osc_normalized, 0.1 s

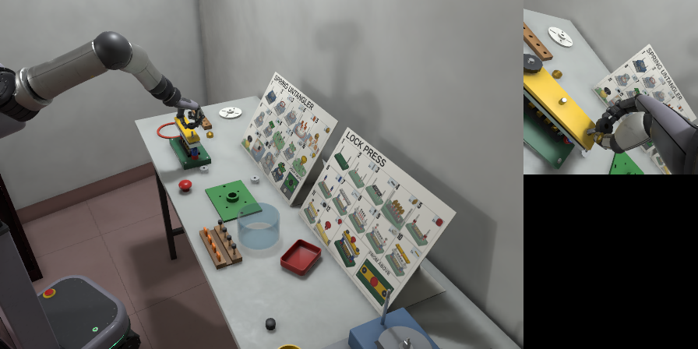R 540 -288 157, 2 -2 -100, 87 -50 3, 23, tips 13 20 104, 21 56 105, 5 56 105, -8 36 46. Base. Camera -415 -1300 887, 66 50 -57, 59 -81 -2

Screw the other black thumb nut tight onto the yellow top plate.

[-0.004, 0.004, -0.006, 0.000, 0.000, 0.000, 0.79, 0.000, 0.000, 0.000, 0.000, 0.000, 0.000, 0.000, 0.000, 0.000, 0.000, 0.000, 0.000, 0.000, 0.000, 0.000]
